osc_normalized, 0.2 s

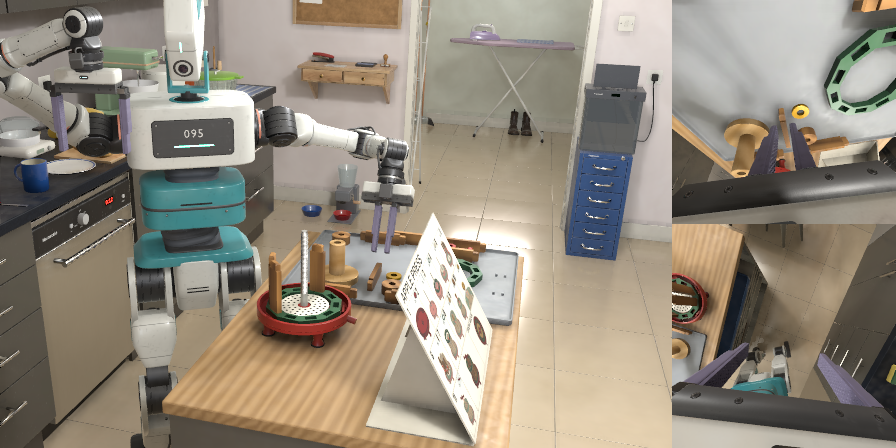R 360 -230 1260, 0 0 -100, -34 -94 0, 128. L 353 440 956, 43 -25 -86, 52 85 1, 22. Base. Camera 1996 -168 1679, -90 27 -35, 28 96 2

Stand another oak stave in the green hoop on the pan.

[0.000, 0.000, 0.000, 0.000, 0.000, 0.000, -1.00, -0.021, 0.002, -0.041, -0.015, -0.001, 0.026, 0.66, 0.000, 0.000, 0.000]
